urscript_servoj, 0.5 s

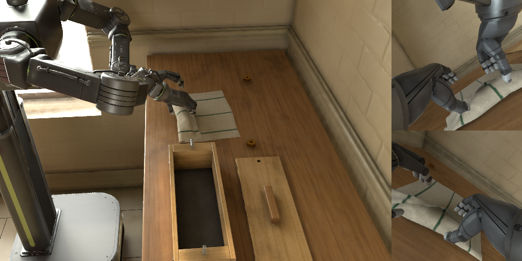R joints 87 31 -116 113 24 -60 111, 516 -34 50, 13 20 -97, 99 4 14, 52, tips 12 7 104, 18 71 105, 3 71 105, -11 72 102, -23 74 92. L joints 53 39 -98 121 -33 -80 106, 493 59 69, 66 -16 -73, -74 -3 -67, 57, tips 13 -5 105, 18 -74 105, 3 -74 105, -10 -75 102, -24 -76 91. Torso joints 740. Base. Camera 474 -1210 893, 6 78 -62, 100 -8 0
servoj([1.5248, 0.5388, -2.0320, 1.9668, 0.4179, -1.0400, 1.9443]) # right
rq_move(91) # right
set_thumb([0.012, 0.007, 0.104]) # right
set_index([0.018, 0.071, 0.105]) # right
set_middle([0.003, 0.071, 0.105]) # right
set_ring([-0.011, 0.072, 0.102]) # right
set_little([-0.023, 0.074, 0.092]) # right
servoj([0.9198, 0.6740, -1.7073, 2.1147, -0.5717, -1.4039, 1.8578]) # left
rq_move(76) # left
set_thumb([0.013, -0.005, 0.105]) # left
set_index([0.018, -0.074, 0.105]) # left
set_middle([0.003, -0.074, 0.105]) # left
set_ring([-0.010, -0.075, 0.102]) # left
set_little([-0.024, -0.076, 0.091]) # left
set_torso([0.740])
set_base([0.000, 0.000, 0.0000])

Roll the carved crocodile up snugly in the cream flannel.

servoj([1.4843, 0.5260, -2.0622, 1.9201, 0.3592, -1.0076, 1.9769]) # right
rq_move(93) # right
set_thumb([0.013, 0.008, 0.104]) # right
set_index([0.018, 0.072, 0.105]) # right
set_little([-0.023, 0.073, 0.092]) # right
servoj([0.9216, 0.6748, -1.7063, 2.1179, -0.5689, -1.4052, 1.8555]) # left
rq_move(77) # left
set_torso([0.738])
set_base([0.000, 0.000, 0.0003])
